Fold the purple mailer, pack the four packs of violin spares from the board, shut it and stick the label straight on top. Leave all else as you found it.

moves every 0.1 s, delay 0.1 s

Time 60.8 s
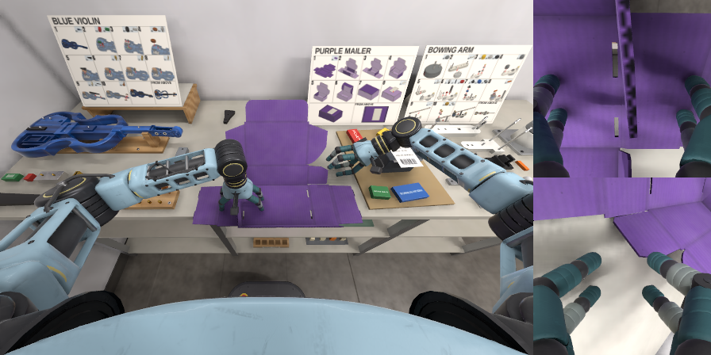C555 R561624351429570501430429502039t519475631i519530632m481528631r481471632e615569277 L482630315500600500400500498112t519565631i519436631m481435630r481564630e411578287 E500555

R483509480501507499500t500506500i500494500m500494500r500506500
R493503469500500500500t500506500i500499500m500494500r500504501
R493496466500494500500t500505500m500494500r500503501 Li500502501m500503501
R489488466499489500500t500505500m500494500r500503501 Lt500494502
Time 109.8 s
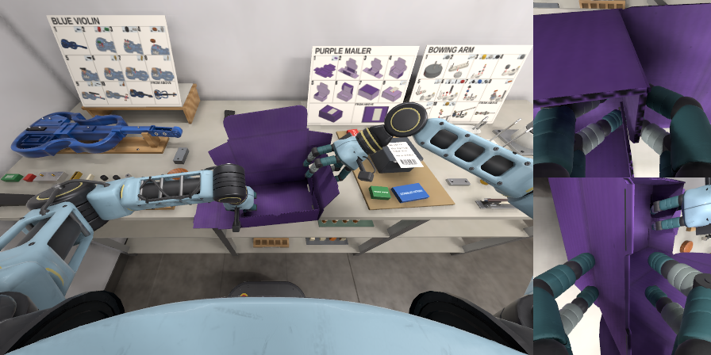C555 R535598323433574495426433495047t518468631i519531631m481531631r481468631e622559269 L483629314499596528400500497000t518507628i519494627m481495628r481508629e408579284 E500555

R484514498501500496500i500489500m500489500r500501500 L499509498
R491519498501500485500t500507499i500493498m500493499r500510499
R493519498501500478500
R495516498501500474500 L499509498
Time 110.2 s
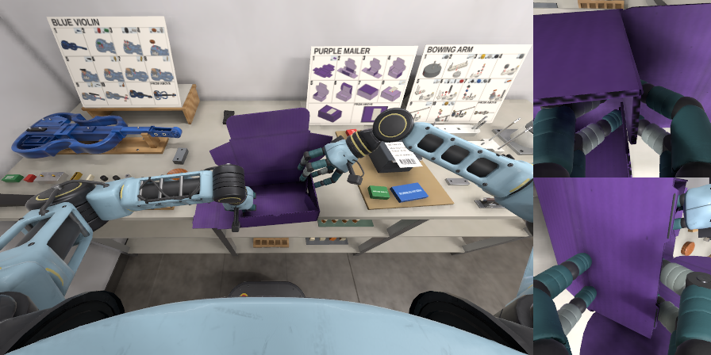C555 R531601323438578496422438495041t518465631i519522631m481523631r481466631e620561272 L482629314498596528400499497000t518507628i519495627m481495628r481508629e407579284 E500555

R498514499501500476500
R498510500501500483500
R499506500500500490500
R501504499500500492500
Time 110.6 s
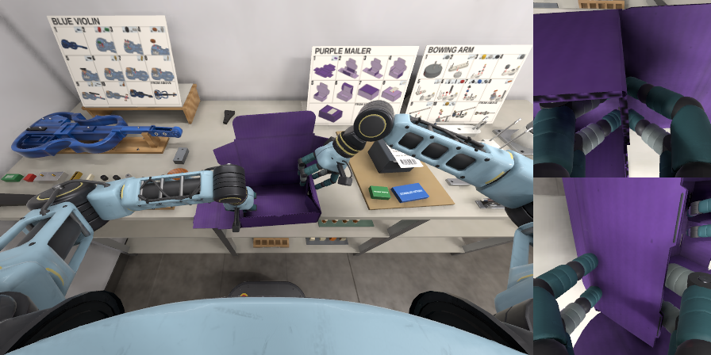C555 R533605323459591498409459494034t518471630i519522629m481522630r481472631e616560278 L483629314499596528400500497000t518507627i519494627m481495628r481508629e408579284 E500555

R503504499500500492500
R505504499500500492500r500505499
R506504499500500493500t500501500r500503499
R507504500500500494500t500499500r500499500
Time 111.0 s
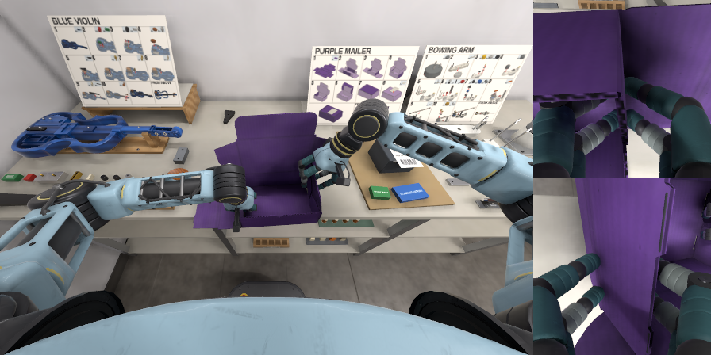C555 R534607323467594498406467494032t518473630i519522629m481522630r481474630e615560280 L483629314499596528400500497000t518507627i519494627m481495628r481508629e408579284 E500555

R507506500t500498500i500501500m500501500r500497500
R504509500t500495500i500503500m500503500r500495500
R501512499500500500500t500494500i500506500m500506500r500494500
R498515499t500494501i500510501m500510501r500493501
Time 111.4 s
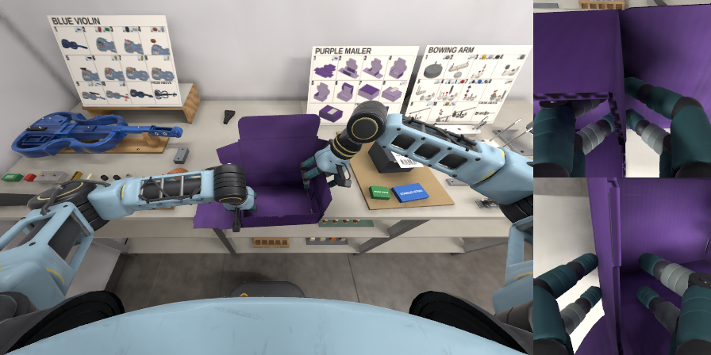C555 R537609323471596498404471494037t518470630i519523629m481523630r481471630e615560280 L483629314499596528400500497000t518507627i519494627m481495628r481508629e408579284 E500555

R497514500i500509501m500509501r500494501
R497510499t500497501m500507501r500495501
Ri500504501
Rr500501500
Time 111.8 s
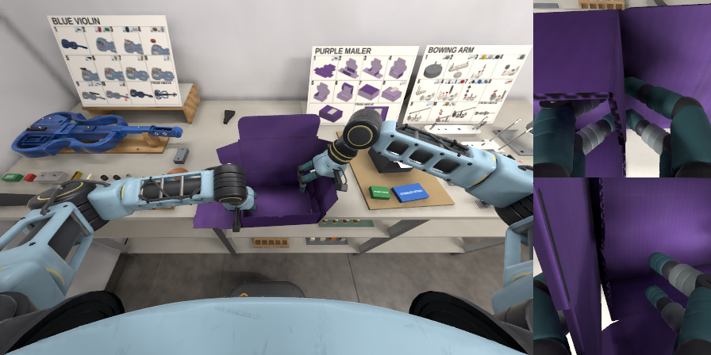C555 R536613323471596497405471494051t518465631i519531630m481532631r481464631e614561280 L483629314499596528400500497000t518507627i519494627m481495628r481508629e408579284 E500555

hold
Ri500499500m500499500r500501500
Rt500504499i500493499m500493499r500506499
R499500500t500508499i500488498m500488498r500511498
R500497500500500501500t500505499i500492499m500492499r500508499
R500488502500500504500t500498500i500503500m500503500r500499500
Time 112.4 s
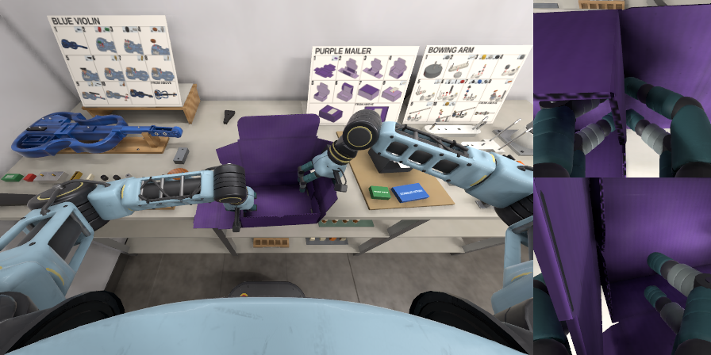C555 R536613323471596498405471494046t518467631i519528630m481528630r481467631e614561280 L483629314499596528400500497000t518507627i519494627m481495628r481508629e408579284 E500555

R502478503500499509500t500497501i500506501m500506501r500497501
R504471503500499516500t500496501i500507501m500507501r500495501
R506469502499499522500t500500501i500502501m500502501r500500501
R507468500498500527500r500501500
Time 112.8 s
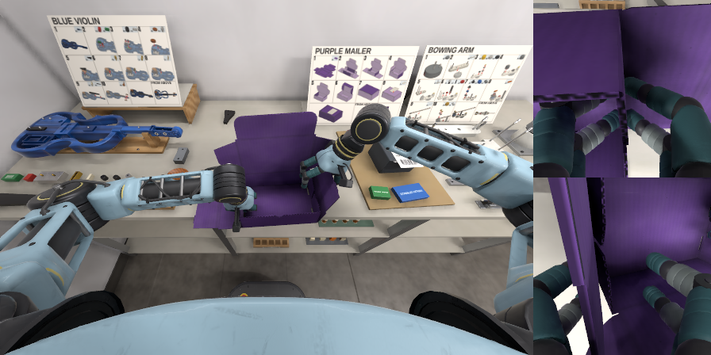C555 R536608324463593497407463493048t518465631i519530631m481530631r481466631e617560278 L483629314499596528400500497000t518507627i519494627m481495628r481508629e408579284 E500555

R506469500498500529500i500499500m500499500
R501472500499500528500t500508498i500489498m500489498r500512498
R494478500499500524500t500513497i500481495m500480495r500520495
R484487499t500507499i500489498m500489498r500511498
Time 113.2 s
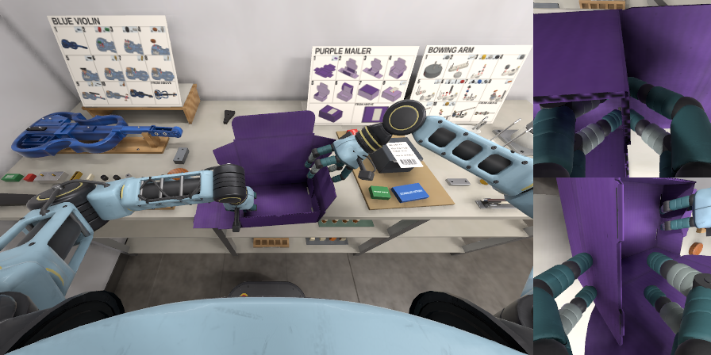C555 R538599324440580495420440494048t518466632i519530631m481530631r481466631e622560269 L483629314499596528400500497000t518507627i519494627m481495628r481508629e408579284 E500555

R477497499t500499501i500506502m500507502r500498501
R473505498500500499500i500512503m500512503r500492503
R501500500500500500500r500491502 L499500500500500500500
R510497500500500500500
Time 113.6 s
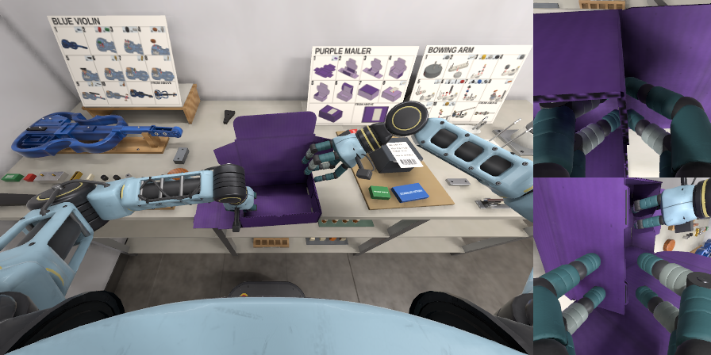C555 R532595324428569494431428495036t518472631i519524631m481524631r481473631e622561270 L483629314499596528400500497000t518507627i519494627m481495628r481508629e408579284 E500555

Rm500502500r500497500
Rr500501500
hold
hold
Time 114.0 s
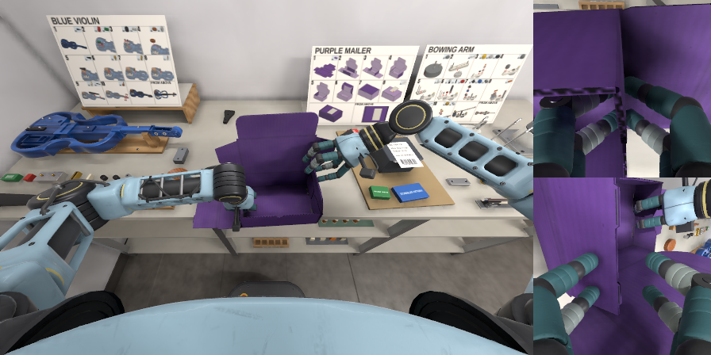C555 R534594324428569494431428495042t518471631i519529631m481529631r481469631e622561268 L483628314499596527400500497000t518507628i519494627m481495628r481508629e408579284 E500555

R486505499500500499500r500502500 L499505498
R475509499501500497500 L499508498502500500500
R474509499 L499509498
hold
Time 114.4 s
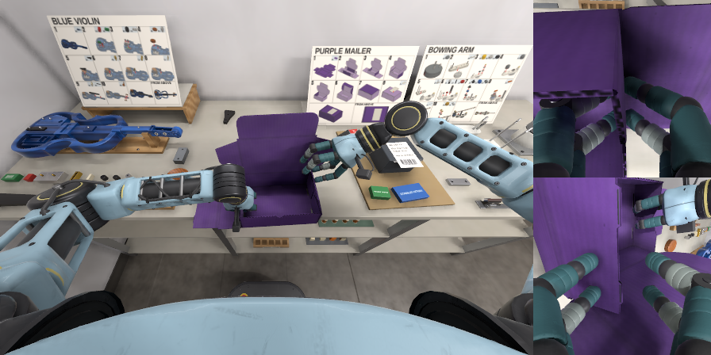C555 R531595324429570494430428495042t518471631i519529631m481529631r481470631e621562270 L483629314499596528400500497000t518507628i519494627m481495628r481508629e408579284 E500555

hold
Rr500502499 L499509498
hold
hold
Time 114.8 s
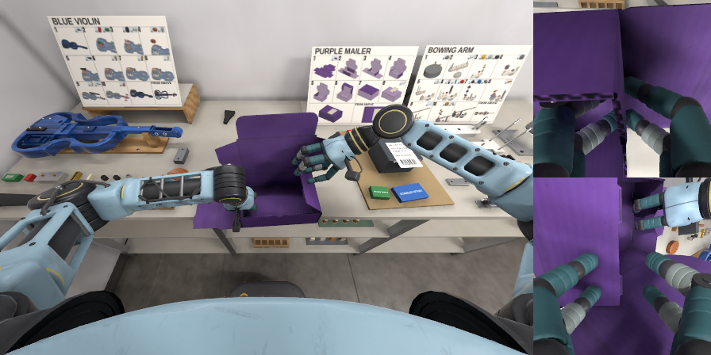C555 R528597324430571495429430494042t518471631i519529631m481529631r481470631e620563272 L483629314499596528400500497000t518507627i519494627m481495628r481508629e408579284 E500555

R502504500500500503500t500505500i500495500m500495500r500505500
R506509501499500505500t500511500
R509513501499500507500i500495500m500495500
R509515501500500507500t500505500i500495500m500495500r500505500
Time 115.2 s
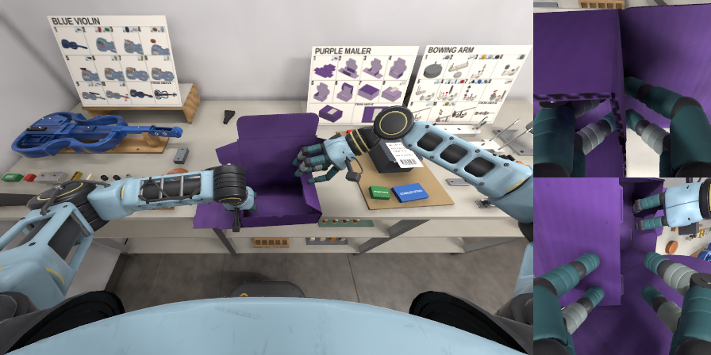C555 R528597324429570495430429494039t518472631i519527631m481527631r481473631e620563271 L483629314499596528400500497000t518506627i519494627m481495628r481508629e408579284 E500555

R508514501500500503500t500505500i500495500m500495500
R507513501500500499500t500505500i500490500m500495500r500509500
R507511501500500496500i500495500m500495500r500504500
R506511500501500493500t500504501i500495500m500495500r500503501
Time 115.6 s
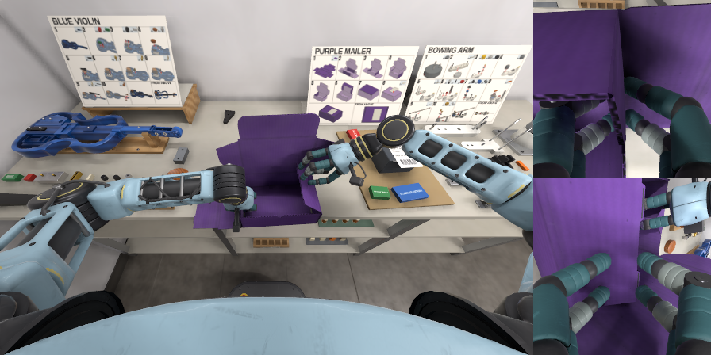C555 R532602325425566494434425495020t518484631i519520631m481521631r481481630e621564269 L483629314499596528400500497000t518506627i519494627m481495628r481508629e408579284 E500555

R504510499501500483500t500502501i500495500m500495500r500503501
R501509499501500474500m500495500
R499505500501500477500t500503499i500493498m500493498r500505499e491493519
R499503501501500485500t500506497i500489495m500488495r500509496e494494513
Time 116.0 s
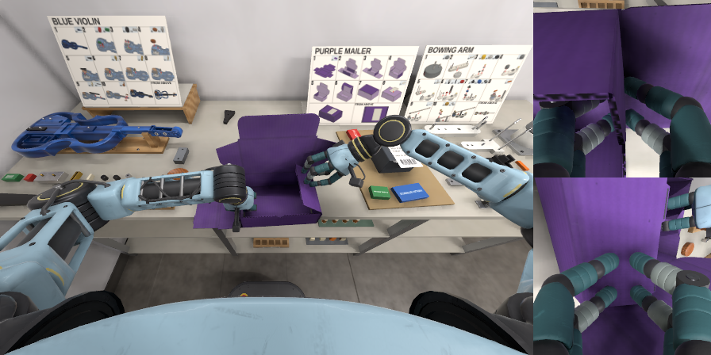C555 R534605325435576494424435494008t518490631i519514631m481515631r481488630e620564271 L483629314499596528400500497000t518506627i519494627m481495628r481508629e408579284 E500555

R504503500501500492500t500501498i500495497m500494497r500504497
R508506500t500495500i500503500m500502500r500497500
R512508500t500478502i500522503m500522503r500478503
R512510500500500502500t500489502i500512503m500512503r500489503
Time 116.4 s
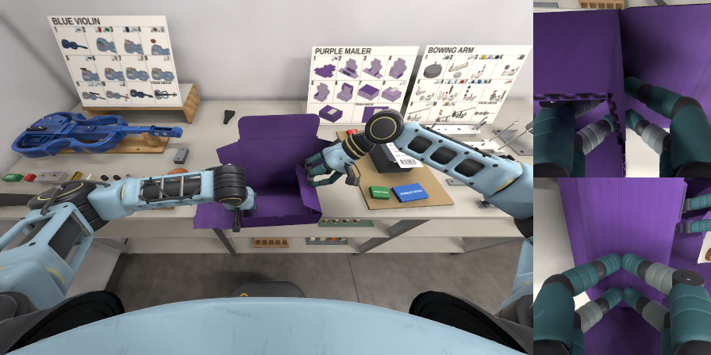C555 R535607325446584496416446493000t518491629i519508628m481508628r481492628e619562274 L483629314499596528400500497000t518506627i519494627m481495628r481508629e408579284 E500555

R507510500499500512500t500483501i500524502m500523502r500481502
R500510499499500519500t500495500i500515501m500514501r500494500
R495509500499500513500t500492500i500519500m500518500r500491500
R490508499501500499500i500513499m500514500r500495500
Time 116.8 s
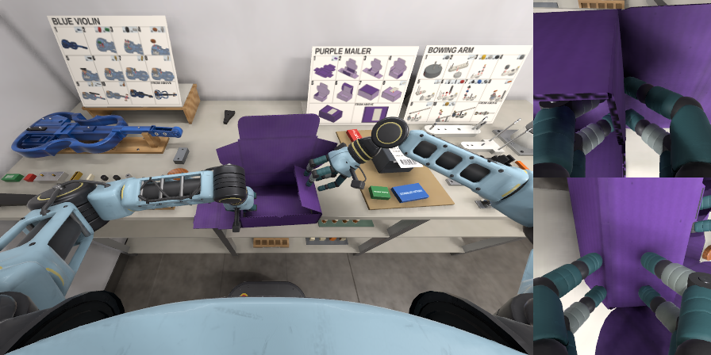C555 R538610325439579495422438494039t518473631i519528631m481527631r481474631e621563270 L483629314499596528400500497000t518506627i519494627m481495628r481508629e408579284 E500555

R487508499501500481500i500508499
R487508499502500470500i500497500m500506500
R491505500502501474500t500501500i500498501r500502500
R494503501502501483500t500506499i500490500m500490499r500511498
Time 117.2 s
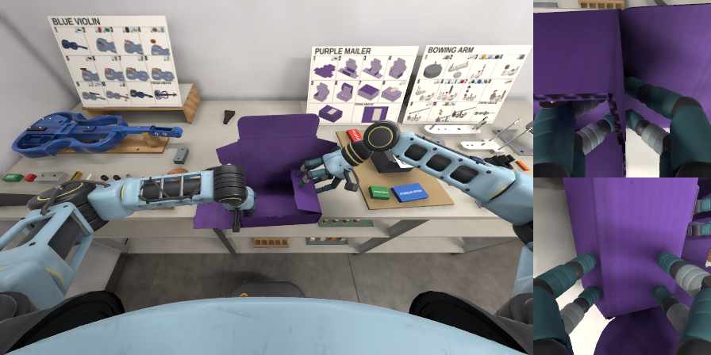C555 R535613325447585495416447493054t518469631i519539630m481540631r481469631e618564274 L483629314499596528400500497000t518506627i519494627m481495628r481508629e408579284 E500555

Rt500507499m500488500
hold
Rt500506499i500492499r500510498
Rt500506499m500494499
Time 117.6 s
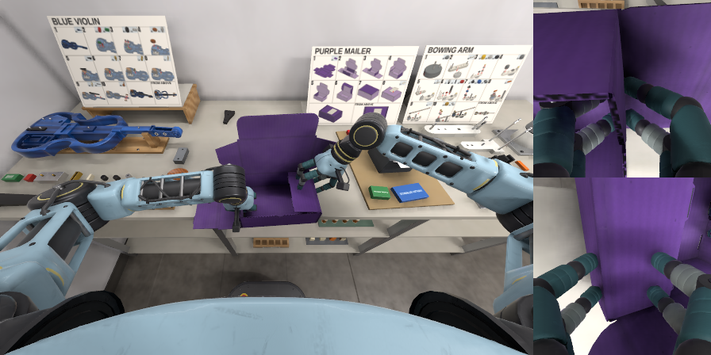C555 R535614325460591497409459493045t518472630i519533631m481533631r481472631e616564278 L483629314499596528400500497000t518506627i519494627m481495628r481508629e408579284 E500555

Rr500510498
R497500499i500497500r500509499
R497501499500500498500t500504500i500499500m500498500r500506499
R496506500501499492500t500502500i500501500m500501500r500505499
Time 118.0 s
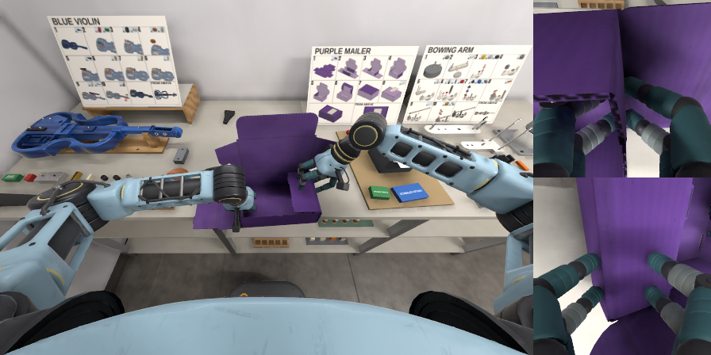C555 R535614325460592497409460493042t518473630i519531630m481530630r481473631e615564278 L483629314499596528400499497000t518507627i519494627m481495628r481508629e408579284 E500555

R495511500501499484500t500501500r500503499e484499520
R495515501501499479500m500501500r500501500e479499525
R495517501501499478500t500499500r500499500e477498526
R496518501502499480500
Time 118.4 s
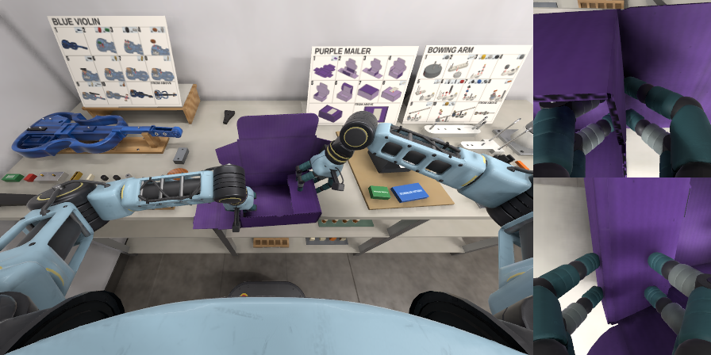C555 R535616325472596498404472492042t518473630i519531630m481531630r481473630e612563282 L483629314499596528400499497000t518506627i519494627m481495628r481508629e408579284 E500555

R498518500502500482500t500504500i500494500m500495500r500506499
R502518500501500484500t500506500i500492500m500492500r500509499
R505516500501500487500
R507512500501500491500t500504499r500508499
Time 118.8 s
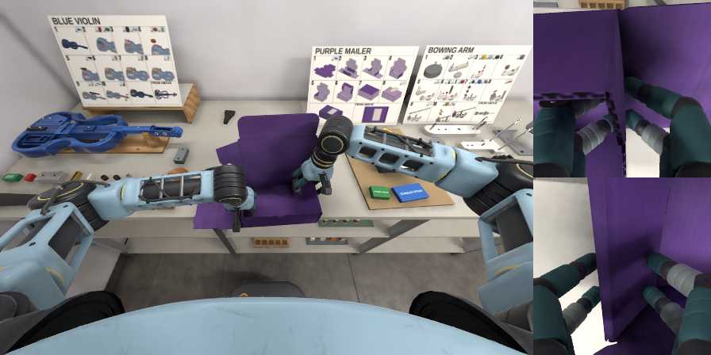C555 R535622325492600500401492491037t518474631i519528630m481528630r481475630e606563288 L483629314499596528400500497000t518506627i519494627m481495628r481508629e408579284 E500555

R507507500t500507499i500492499m500492499r500510498
R506503500t500507498i500490498m500490498r500510497
Rt500507498i500489497m500489497r500510497
R499500500500500500500t500507498i500488497m500488497r500510497 L500500500500500500500
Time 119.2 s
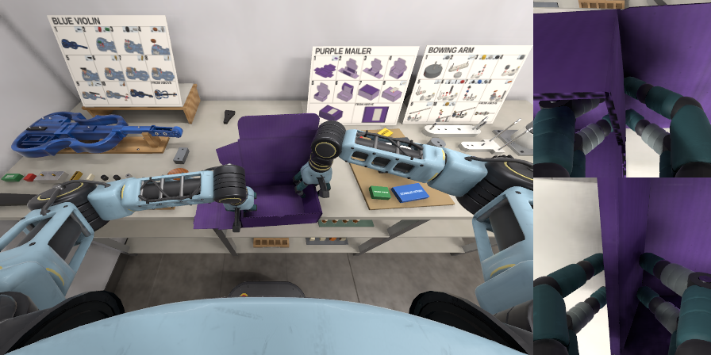C555 R537625325500600500400500490024t518482630i519522630m481521630r481484629e605564289 L483629314499596528400500497000t518506627i519494627m481495628r481508629e409579284 E500555

Rt500506499i500489497m500489497r500510497
R498499499t500506499i500489497m500490497r500511497
Rt500507498i500491497m500491497r500513496
Rt500508498i500491497m500491497r500514495
